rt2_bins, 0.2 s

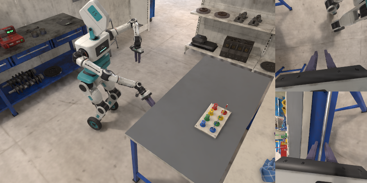R 775 -146 760, 77 -15 -62, -61 12 -78, 30. L 381 259 911, 0 0 -100, -98 20 0, 30. Base. Camera 1224 -1258 2052, -36 64 -67, 88 47 -2

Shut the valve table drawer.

0 124 129 130 128 128 128 196 128 128 128 128 128 128 196 128 128 128
